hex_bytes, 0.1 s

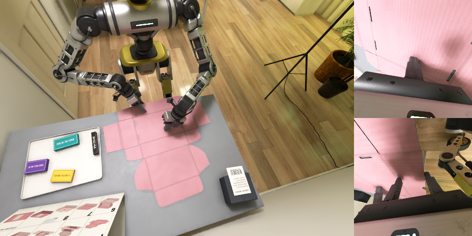R -147 791 501, 49 86 -13, -31 31 90, 59. L -8 785 367, -41 89 -18, 87 44 23, 0. Base. Camera 801, 6 87 48, 100 -6 0

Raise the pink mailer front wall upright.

7CB7BB77C8158027F0827800800800800800800FF6800800800
